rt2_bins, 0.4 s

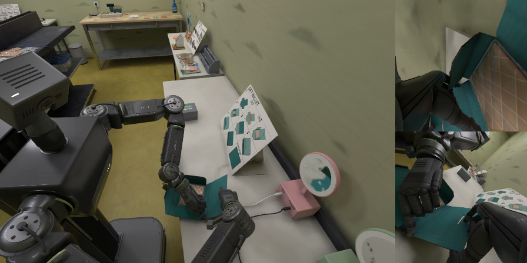R 545 -51 81, 5 17 -98, -4 98 17, 32, tips 14 9 91, 13 69 92, 5 37 62, -8 34 55, -18 33 50. L 472 -30 33, 70 11 -71, -16 99 0, 55, tips 14 6 105, 14 -87 105, 5 -36 63, -8 -34 55, -18 -33 50. Base. Camera 429 -382 759, 5 74 -67, 100 -6 0

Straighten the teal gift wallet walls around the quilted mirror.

0 121 130 114 109 133 142 155 128 128 128 128 129 128 128 127 128 128 128 128 128 128 128 121 127 131 128 129 128 77 127 129 127 127 130 129 128 128 128 128 128 128 128 128 128 128 128 128
